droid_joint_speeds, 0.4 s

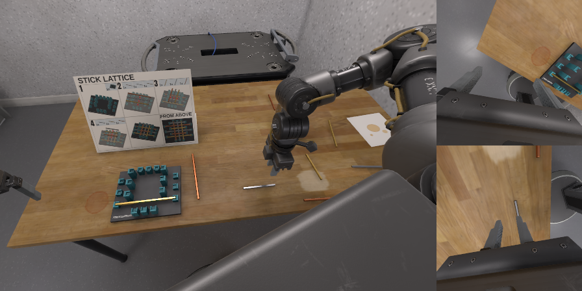R joints 92 58 -118 131 -69 -16 89, 358 -355 82, 0 0 -100, -94 33 0, 30. L joints 96 47 -100 99 -84 3 141, 521 361 175, 0 0 -100, 0 -100 0, 110. Torso joints 735. Base. Head -26 52. Camera 118 -33 664, 55 -27 -79, -44 -90 0

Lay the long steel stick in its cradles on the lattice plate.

[0.10, 0.75, -0.09, -0.11, 0.01, 0.05, -0.86, 0.73, 0.00, 0.00, 0.00, 0.00, 0.00, 0.00, 0.00, 0.00, 0.000, 0.000, 0.000, 0.000, 0.00, 0.00]
